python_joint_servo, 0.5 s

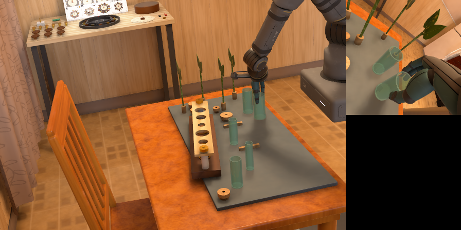R joints -34 35 -37 130 158 -39 -46, 325 -112 94, 0 0 -100, -42 -91 0, 37, tips 13 12 105, 18 62 105, 3 62 105. Torso joints 574. Base. Camera 752 1483 845, -6 -90 -43, -99 12 -11
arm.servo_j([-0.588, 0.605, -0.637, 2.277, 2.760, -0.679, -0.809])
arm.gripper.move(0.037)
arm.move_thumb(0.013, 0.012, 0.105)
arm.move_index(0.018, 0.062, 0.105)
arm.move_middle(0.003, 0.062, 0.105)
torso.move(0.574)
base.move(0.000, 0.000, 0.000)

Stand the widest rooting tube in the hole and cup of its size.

arm.servo_j([-0.552, 0.519, -0.605, 2.289, 2.686, -0.740, -0.777])
arm.gripper.move(0.023)
arm.move_thumb(0.014, 0.027, 0.102)
arm.move_index(0.017, 0.052, 0.103)
arm.move_middle(0.003, 0.056, 0.103)
